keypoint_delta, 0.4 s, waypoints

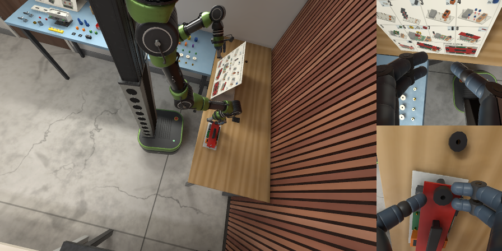R 311 1020 473, 5 100 1, 100 -5 1, 30, tips 0 -24 129, 12 23 131, -12 23 130. L 294 717 822, 44 89 13, -21 24 -95, 32, tips 0 25 146, 12 -24 147, -12 -24 147. Base. Camera 1069, 10 91 40, 99 -11 0

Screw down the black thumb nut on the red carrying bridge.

R505499493517501460464501557t500500500i500500500m500500500 L500500500501499504499501496t500500500i500499499m500500499 B500500500
